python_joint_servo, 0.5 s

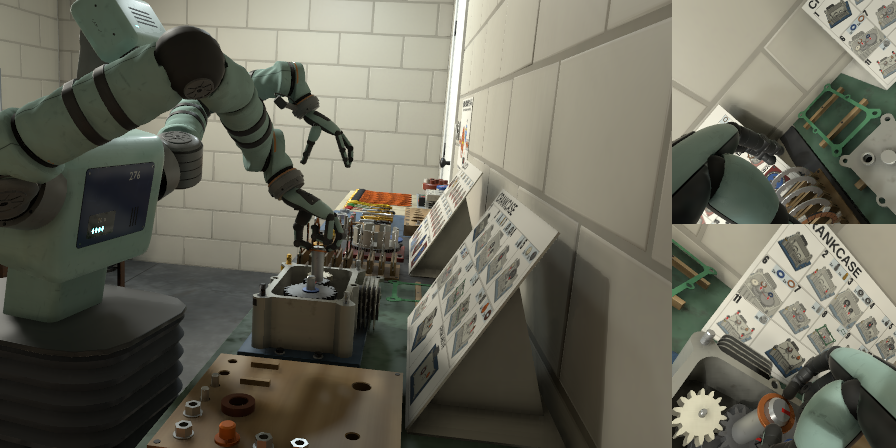R joints 134 21 -98 102 107 -90 146, 445 103 1001, 6 2 -100, 99 -14 6, 16, tips 14 19 91, 14 58 92, 5 37 55. L joints 89 136 -57 128 130 -79 54, 352 423 1132, 0 0 -100, -99 -16 0, 81, tips 13 10 103, 18 -89 104, 3 -90 105. Torso joints 201. Camera 741 -872 1241, -26 95 -18, 96 28 6
right.servo_j([2.335, 0.368, -1.717, 1.778, 1.861, -1.576, 2.552])
right.gripper.move(0.016)
right.move_thumb(0.014, 0.019, 0.091)
right.move_index(0.014, 0.058, 0.092)
right.move_middle(0.005, 0.037, 0.055)
left.servo_j([1.550, 2.372, -0.993, 2.238, 2.262, -1.384, 0.939])
left.gripper.move(0.081)
left.move_thumb(0.013, 0.010, 0.103)
left.move_index(0.018, -0.089, 0.104)
left.move_middle(0.003, -0.090, 0.105)
torso.move(0.201)

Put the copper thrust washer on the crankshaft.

right.servo_j([2.325, 0.359, -1.726, 1.783, 1.844, -1.569, 2.568])
right.gripper.move(0.002)
right.move_thumb(0.014, 0.022, 0.089)
right.move_index(0.015, 0.054, 0.090)
left.servo_j([1.550, 2.372, -0.994, 2.238, 2.263, -1.383, 0.938])
